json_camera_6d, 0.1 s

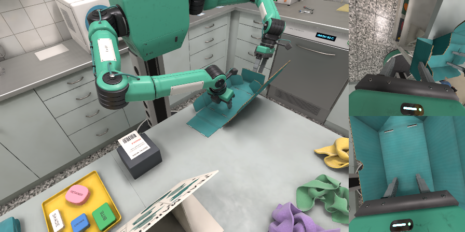R 232 -58 918, 39 43 81, 69 45 -57, 50. L 427 -231 1010, -17 87 46, -70 22 -67, 66. Camera 625, -10 -72 -68
{"right": {"position": [0.232, -0.058, 0.918], "rotation": [0.611, -0.782, 0.124, 0.688, 0.447, -0.571], "gripper": 0.050}, "left": {"position": [0.427, -0.231, 1.010], "rotation": [0.689, 0.442, -0.574, -0.704, 0.222, -0.674], "gripper": 0.066}}

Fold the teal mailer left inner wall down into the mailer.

{"right": {"position": [0.233, -0.050, 0.926], "rotation": [0.614, -0.778, 0.129, 0.690, 0.450, -0.567], "gripper": 0.051}, "left": {"position": [0.418, -0.231, 0.999], "rotation": [0.689, 0.444, -0.573, -0.702, 0.212, -0.680], "gripper": 0.066}}
